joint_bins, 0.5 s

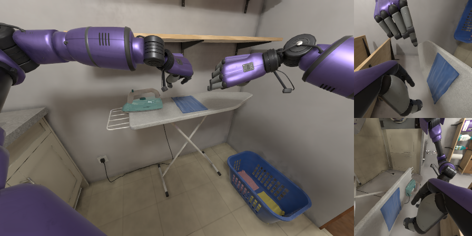R joints 111 21 -75 76 -56 52 76, 919 107 1060, 64 56 -54, -67 74 -2, 36, tips 26 38 218, 26 125 220, 11 76 130, -17 70 115, -37 68 104. L joints 145 49 -116 113 54 -58 23, 918 363 1058, 59 48 -65, -72 67 -17, 36, tips 26 -39 218, 27 -126 219, 11 -76 130, -17 -70 116, -37 -68 104. Torso joints 203. Camera 201 38 1258, 78 36 -51, 41 -91 -1

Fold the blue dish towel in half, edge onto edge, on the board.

132 135 131 120 134 141 130 55 128 128 128 128 128 128 128 128 128 128 128 128 128 128 128 138 126 137 142 143 112 143 55 128 128 128 128 128 128 128 128 128 128 128 128 128 128 128 128
